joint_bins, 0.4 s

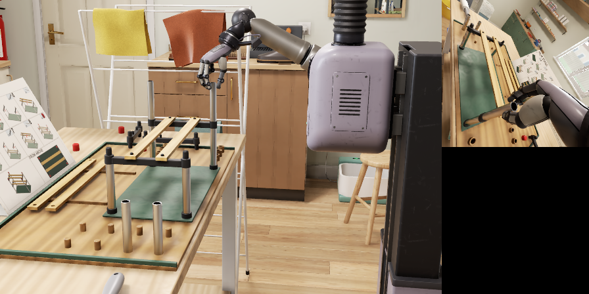R joints 148 105 58 105 -77 -84 -27, 394 -384 262, 2 3 -100, 82 57 3, 18, tips 12 24 105, 20 54 106, 5 54 105, -8 36 47. Torso joints 838. Base. Camera 114 1261 556, 15 -95 -27, -99 -15 0

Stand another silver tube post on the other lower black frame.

127 109 126 158 131 146 172 90 128 125 128 128 132 128 128 131 128 128 126 134 128 128 128 128
